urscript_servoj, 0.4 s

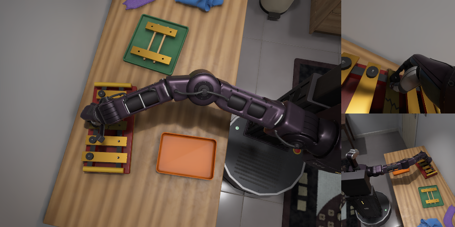R joints 14 106 -44 51 96 -46 57, 258 -781 85, 16 -1 -99, -3 -100 1, 15, tips 13 19 104, 13 59 105, 6 36 57, -9 35 50, -19 34 44. Torso joints 481. Base. Camera 315 -458 892, -23 -10 -97, -37 93 -1
servoj([0.2360, 1.8455, -0.7697, 0.8897, 1.6787, -0.8031, 0.9921])
rq_move(206)
set_thumb([0.013, 0.019, 0.104])
set_index([0.013, 0.059, 0.105])
set_middle([0.006, 0.036, 0.057])
set_ring([-0.009, 0.035, 0.050])
set_little([-0.019, 0.034, 0.044])
set_torso([0.481])
set_base([0.000, 0.000, 0.0000])

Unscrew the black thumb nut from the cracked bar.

servoj([-0.1166, 1.9183, -0.5997, 1.0539, 1.4103, -0.9998, 2.2630])
rq_move(203)
set_index([0.013, 0.060, 0.105])
set_middle([0.005, 0.036, 0.061])
set_ring([-0.009, 0.034, 0.053])
set_little([-0.017, 0.032, 0.048])
set_base([0.000, 0.000, 0.0003])
